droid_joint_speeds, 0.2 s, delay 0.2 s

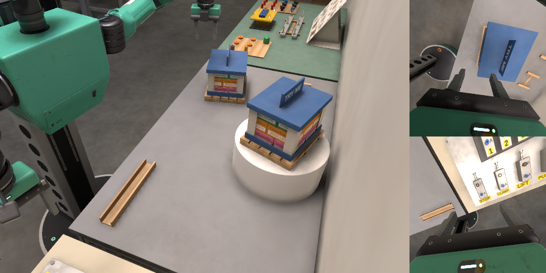R joints 121 68 -101 108 -74 103 -137, 503 -396 295, 0 0 -100, -4 -100 0, 103. L joints 86 108 -61 124 105 -110 -48, 303 546 272, 0 1 -100, 92 40 1, 60. Torso joints 593. Base. Camera 935 -477 778, -40 64 -66, 85 53 0

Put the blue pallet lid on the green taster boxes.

[0.00, 0.01, 0.00, 0.00, 0.00, 0.00, 0.00, 0.06, 0.01, 0.00, 0.01, 0.01, 0.01, -0.01, 0.01, 0.46, 0.000, 0.000, 0.000, 0.00]
